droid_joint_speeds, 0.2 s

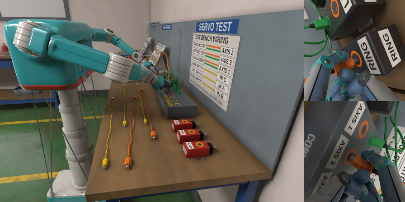R joints 71 24 -84 84 21 -43 106, 573 46 912, 67 46 -58, 72 -18 67, 0, tips 0 26 79, 23 0 128, 0 15 124, 14 0 93. L joints 45 83 -74 96 105 -7 21, 536 428 907, 70 -35 -62, -71 -38 -59, 0, tips 0 -26 79, 20 0 127, 0 -18 125, 15 0 93. Torso joints 489. Base. Camera 426 -950 1256, 5 92 -39, 100 -5 0

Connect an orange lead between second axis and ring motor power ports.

[0.00, 0.00, 0.00, 0.00, 0.00, 0.00, 0.00, 1.00, 0.000, 0.000, 0.000, 0.000, 0.000, 0.000, 0.000, 0.000, 0.000, 0.000, 0.000, 0.000, -0.02, -0.02, 0.02, -0.02, 0.01, -0.01, -0.02, 1.00, 0.000, 0.000, 0.000, 0.000, 0.000, 0.000, 0.000, 0.000, 0.000, 0.000, 0.000, 0.000, 0.000, 0.000, 0.000, 0.00]
